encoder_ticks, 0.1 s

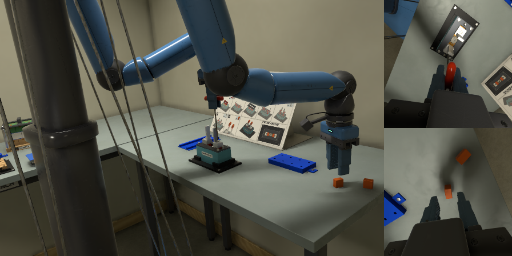R joints 27 8 76 0 -84 6, 435 -394 858, 0 0 -100, -54 -84 0, 34. L joints -36 7 106 0 -112 137, 394 -10 1015, 0 0 -100, 98 20 0, 16. Torso joints 843. Base. Camera -410 -699 1238, 68 68 -27, 68 -72 -10
2352,2134,2915,2049,1095,2119,34,1642,2123,3254,2048,770,3610,16,843,0,0,2048

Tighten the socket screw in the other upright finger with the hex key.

2352,2134,2915,2049,1095,2119,34,1641,2124,3250,2048,773,3611,9,843,0,0,2048
